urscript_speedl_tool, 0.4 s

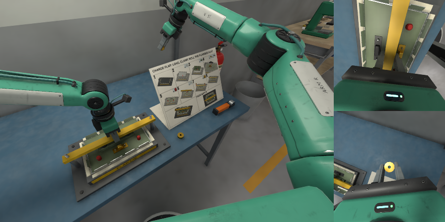R -24 246 707, -47 85 23, 44 0 90, 28. L -208 451 306, 0 100 0, 55 0 -83, 28. Base. Head -10 45. Camera 1396, 0 71 70, 100 0 0

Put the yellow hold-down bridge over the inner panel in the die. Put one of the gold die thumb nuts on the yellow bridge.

speedl(in_tool([0.000, 0.000, 0.000, 0.00, 0.00, 0.00]), a=5) # right
rq_move(255) # right
speedl(in_tool([-0.001, 0.000, 0.002, 0.00, 0.00, 0.00]), a=5) # left
rq_move(155) # left
set_base([0.000, 0.000, 0.000])
set_head([0.00, 0.00])
